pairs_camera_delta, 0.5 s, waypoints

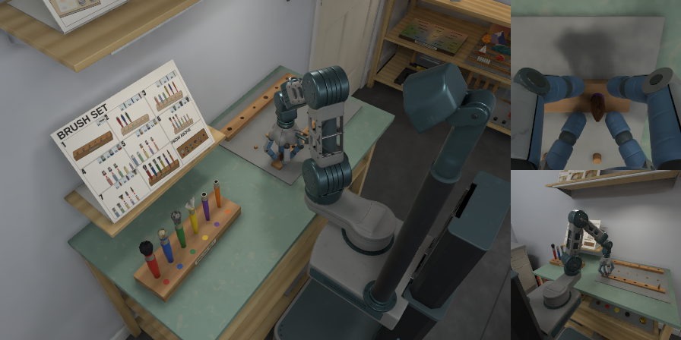R 101 -54 1545, 0 65 76, -99 10 -9, 40, tips 0 -30 158, 29 0 157, 0 29 157, -29 0 157. Base. Camera 1184, 0 -65 -76

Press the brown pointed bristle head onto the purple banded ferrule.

position x=+0 y=+0 z=+0 grip=-30 thumb thumb_x=+0 thumb_y=+15 thumb_z=+0 index index_x=-14 index_y=+0 index_z=+0 middle middle_x=+0 middle_y=-14 middle_z=+0 ring ring_x=+14 ring_y=+0 ring_z=+0 | base forward=+0 left=+0 turn_left=+0.0
